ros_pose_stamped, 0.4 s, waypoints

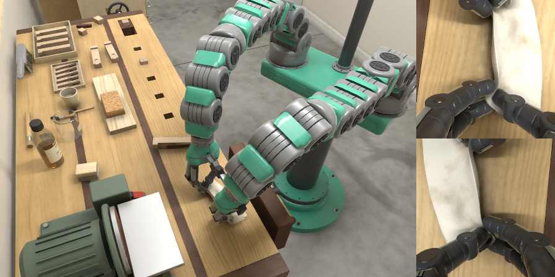R 811 30 899, 15 18 -97, 95 -30 9, 0, tips 0 -5 145, 12 5 148, -12 8 144. L 843 131 899, 1 -26 -96, -95 31 -9, 0, tips 0 15 144, 12 3 145, -12 2 145. Camera 1205 427 1670, -50 -48 -72, -70 71 0
right_pose: {position: {x: 0.8110, y: 0.0295, z: 0.8990}, orientation: {x: -0.798, y: -0.591, z: -0.113, w: 0.028}}
right_gripper: {position: 0.0000}
right_thumb: {thumb_x: 0.0000, thumb_y: -0.0055, thumb_z: 0.1448}
right_index: {index_x: 0.0115, index_y: 0.0047, index_z: 0.1484}
right_middle: {middle_x: -0.0115, middle_y: 0.0079, middle_z: 0.1442}
left_pose: {position: {x: 0.8434, y: 0.1314, z: 0.8991}, orientation: {x: 0.578, y: -0.805, z: 0.110, w: 0.075}}
left_gripper: {position: 0.0000}
left_thumb: {thumb_x: 0.0000, thumb_y: 0.0150, thumb_z: 0.1440}
left_index: {index_x: 0.0115, index_y: 0.0028, index_z: 0.1452}
left_middle: {middle_x: -0.0115, middle_y: 0.0017, middle_z: 0.1446}

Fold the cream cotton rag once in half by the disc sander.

right_pose: {position: {x: 0.8237, y: 0.0265, z: 0.8924}, orientation: {x: -0.798, y: -0.591, z: -0.120, w: 0.002}}
right_gripper: {position: 0.0001}
right_thumb: {thumb_x: 0.0000, thumb_y: 0.0184, thumb_z: 0.1299}
right_index: {index_x: 0.0115, index_y: -0.0203, index_z: 0.1344}
right_middle: {middle_x: -0.0115, middle_y: -0.0050, middle_z: 0.1383}
left_pose: {position: {x: 0.8576, y: 0.1270, z: 0.8919}, orientation: {x: 0.575, y: -0.807, z: 0.124, w: 0.053}}
left_thumb: {thumb_x: 0.0000, thumb_y: -0.0061, thumb_z: 0.1333}
left_index: {index_x: 0.0115, index_y: 0.0192, index_z: 0.1352}
left_middle: {middle_x: -0.0115, middle_y: 0.0166, middle_z: 0.1361}
